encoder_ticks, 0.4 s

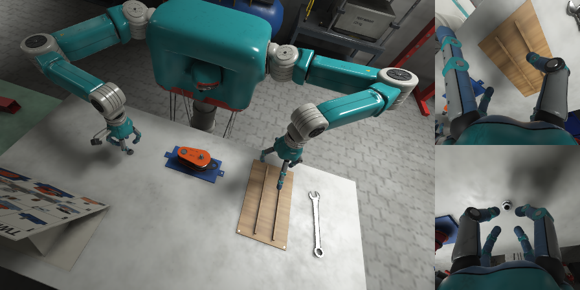R joints 71 51 -65 114 83 -92 -135, 404 -173 66, 0 0 -100, -85 -53 0, 39, tips 0 -26 123, 26 0 123, 0 26 123, -26 0 123. L joints 72 95 -66 132 -79 83 152, 331 356 136, 0 0 -100, -15 99 0, 82, tips 0 48 123, 92 0 112, 0 -48 123, -95 0 110. Torso joints 432. Base. Camera 731 187 703, -57 -6 -82, -29 95 13
2853,2623,1308,3347,2995,999,508,39,0,-26,123,26,0,123,0,26,123,-26,0,123,2864,3130,1302,3551,1144,2988,3781,82,0,48,123,92,0,112,0,-48,123,-95,0,110,432,0,0,2048

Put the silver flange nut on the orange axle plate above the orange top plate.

2838,2620,1301,3343,2976,1014,503,39,0,-26,123,26,0,123,0,26,123,-26,0,123,2863,3131,1302,3551,1144,2987,3780,82,0,48,123,95,0,109,0,-48,123,-97,0,107,432,0,0,2048
